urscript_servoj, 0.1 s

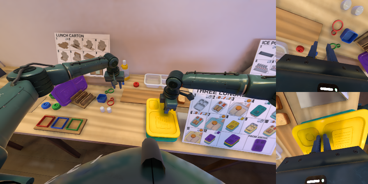R joints 86 30 -103 97 84 -76 156, 455 -111 112, 1 -2 -100, -100 -3 -1, 10. L joints 80 28 -91 66 77 -74 -135, 608 194 120, 17 1 -99, -9 100 0, 30. Torso joints 446. Base. Head 6 45. Camera 111 8 577, 71 7 -70, 10 -100 0
servoj([1.5002, 0.5321, -1.7981, 1.7004, 1.4591, -1.3299, 2.7272]) # right
rq_move(232) # right
servoj([1.3952, 0.4972, -1.5808, 1.1565, 1.3455, -1.2989, -2.3621]) # left
rq_move(186) # left
set_torso([0.446])
set_base([0.000, 0.000, 0.0000])
set_head([0.0985, 0.7785])

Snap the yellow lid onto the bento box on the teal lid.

servoj([1.5000, 0.5294, -1.7980, 1.6996, 1.4590, -1.3301, 2.7292]) # right
rq_move(200) # right
